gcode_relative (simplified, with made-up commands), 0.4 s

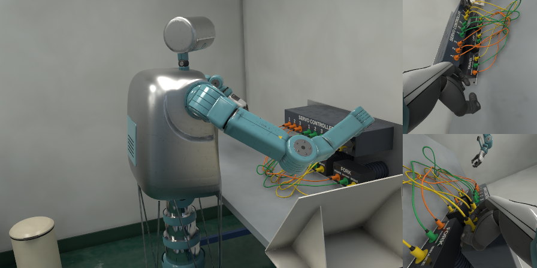R 597 -186 161, 37 24 -90, -4 97 24, 3, tips 18 33 106, 19 58 108, 7 45 62. L 443 381 181, 18 17 -97, -68 73 0, 12, tips 18 -28 106, 18 -66 108, 7 -44 74. Base. Camera -337 -1374 653, 30 92 -26, 94 -33 -7

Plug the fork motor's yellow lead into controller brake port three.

T1 G91 G1 X1.2 Y-0.2 Z-0.3 A0.0 B0.0 C0.0 S0.0
T1 M100 (thumb) 1.0 3.9 -2.0
T1 M100 (index) 0.6 -3.7 -2.9
T2 G91 G1 X0.0 Y0.0 Z0.0 A0.0 B0.0 C0.0 S12.3
